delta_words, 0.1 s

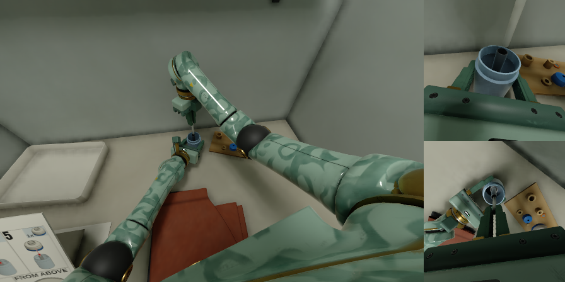R -79 428 454, 0 100 0, 62 0 79, 7. L -78 559 460, 32 30 90, 94 0 -33, 63. Base. Camera 600, 0 77 64, 100 0 0

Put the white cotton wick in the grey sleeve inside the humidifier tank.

R right 1 down 2 away 1 tipaway 0 close 6 L right 0 tipaway 0 close 10 B500500500
